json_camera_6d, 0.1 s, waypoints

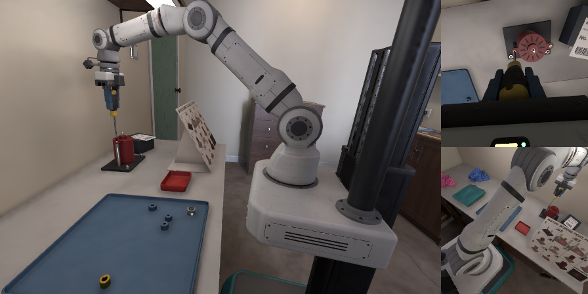R -414 -160 790, -7 95 31, 9 -31 95, 33. Base. Camera 1164, 6 -95 -31
{"arm": {"position": [-0.414, -0.160, 0.790], "rotation": [-0.993, -0.093, 0.069, 0.095, -0.308, 0.947], "gripper": 0.033}, "base": [0.000, 0.000, 0.000]}

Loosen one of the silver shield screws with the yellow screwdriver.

{"arm": {"position": [-0.414, -0.155, 0.792], "rotation": [-0.895, 0.086, -0.439, -0.443, -0.305, 0.843], "gripper": 0.024}, "base": [0.000, 0.000, -0.001]}
